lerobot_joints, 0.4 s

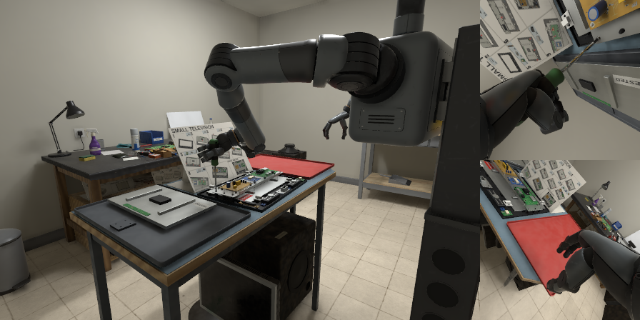R joints -35 105 2 84 -26 44 103, 468 -516 184, 0 0 -100, 84 54 0, 63, tips 16 7 123, 27 86 125, 6 86 125, -16 86 121. L joints 84 50 -113 104 33 -95 38, 602 273 170, 5 97 -23, -91 14 38, 0, tips 23 -35 94, 25 -42 68, 6 -41 66, -13 -38 60. Torso joints 739. Base. Camera -164 803 370, 70 -68 -22, -70 -72 -1
{"right_j1.pos": -35.2, "right_j2.pos": 105.0, "right_j3.pos": 2.5, "right_j4.pos": 83.7, "right_j5.pos": -26.3, "right_j6.pos": 44.0, "right_j7.pos": 102.6, "right_grip.pos": 65, "right_thumb_x.pos": 16.5, "right_thumb_y.pos": 7.1, "right_thumb_z.pos": 123.4, "right_index_x.pos": 27.1, "right_index_y.pos": 86.0, "right_index_z.pos": 124.7, "right_middle_x.pos": 5.6, "right_middle_y.pos": 86.2, "right_middle_z.pos": 124.8, "right_ring_x.pos": -16.1, "right_ring_y.pos": 86.0, "right_ring_z.pos": 121.2, "left_j1.pos": 84.4, "left_j2.pos": 49.8, "left_j3.pos": -112.8, "left_j4.pos": 103.6, "left_j5.pos": 32.7, "left_j6.pos": -95.2, "left_j7.pos": 38.1, "left_grip.pos": 0, "left_thumb_x.pos": 22.8, "left_thumb_y.pos": -35.2, "left_thumb_z.pos": 94.4, "left_index_x.pos": 24.6, "left_index_y.pos": -41.8, "left_index_z.pos": 68.4, "left_middle_x.pos": 5.6, "left_middle_y.pos": -41.1, "left_middle_z.pos": 66.5, "left_ring_x.pos": -13.1, "left_ring_y.pos": -38.2, "left_ring_z.pos": 59.7, "t1.pos": 738.9, "forward.pos": 0.0, "left.pos": 0.0, "turn_left.pos": 0.0}

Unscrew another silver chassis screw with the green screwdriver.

{"right_j1.pos": -34.3, "right_j2.pos": 105.6, "right_j3.pos": 1.1, "right_j4.pos": 83.7, "right_j5.pos": -25.4, "right_j6.pos": 43.7, "right_j7.pos": 102.0, "right_grip.pos": 65, "right_thumb_x.pos": 16.7, "right_thumb_y.pos": 7.7, "right_thumb_z.pos": 123.4, "right_index_x.pos": 27.3, "right_index_y.pos": 85.3, "right_index_z.pos": 124.7, "right_middle_x.pos": 5.6, "right_middle_y.pos": 86.8, "right_middle_z.pos": 124.6, "right_ring_x.pos": -16.3, "right_ring_y.pos": 86.0, "right_ring_z.pos": 121.2, "left_j1.pos": 81.6, "left_j2.pos": 43.2, "left_j3.pos": -106.4, "left_j4.pos": 94.1, "left_j5.pos": 45.6, "left_j6.pos": -107.4, "left_j7.pos": 42.5, "left_grip.pos": 0, "left_thumb_x.pos": 22.7, "left_thumb_y.pos": -36.1, "left_thumb_z.pos": 93.7, "left_index_x.pos": 24.4, "left_index_y.pos": -40.9, "left_index_z.pos": 66.2, "left_middle_x.pos": 5.6, "left_middle_y.pos": -43.1, "left_middle_z.pos": 60.5, "left_ring_x.pos": -12.9, "left_ring_y.pos": -40.4, "left_ring_z.pos": 60.0, "t1.pos": 739.2, "forward.pos": 0.0, "left.pos": 0.0, "turn_left.pos": 0.0}
